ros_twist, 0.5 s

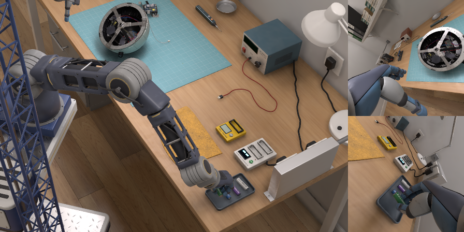R 120 -756 807, -1 1 -100, 71 -71 -1, 9, tips 14 29 104, 18 51 105, 3 50 104, -10 47 102. L 631 -94 993, 0 0 -100, -100 0 0, 81, tips 13 10 103, 18 -89 104, 3 -89 105, -11 -90 102. Camera -909 -827 2313, 65 14 -75, 24 -97 2

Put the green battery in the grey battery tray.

right_twist: {linear: {x: -0.004, y: -0.003, z: -0.050}, angular: {x: 0.00, y: 0.00, z: 0.00}}
right_gripper: {position: 0.000}
right_thumb: {thumb_x: 0.000, thumb_y: 0.000, thumb_z: 0.000}
right_index: {index_x: 0.000, index_y: 0.000, index_z: 0.000}
right_middle: {middle_x: 0.000, middle_y: 0.000, middle_z: 0.000}
right_ring: {ring_x: 0.000, ring_y: 0.000, ring_z: 0.000}
left_twist: {linear: {x: 0.000, y: -0.001, z: 0.000}, angular: {x: 0.00, y: 0.00, z: 0.00}}
left_gripper: {position: 0.081}
left_thumb: {thumb_x: 0.000, thumb_y: 0.000, thumb_z: 0.000}
left_index: {index_x: 0.000, index_y: 0.000, index_z: 0.000}
left_middle: {middle_x: 0.000, middle_y: 0.000, middle_z: 0.000}
left_ring: {ring_x: 0.000, ring_y: 0.000, ring_z: 0.000}
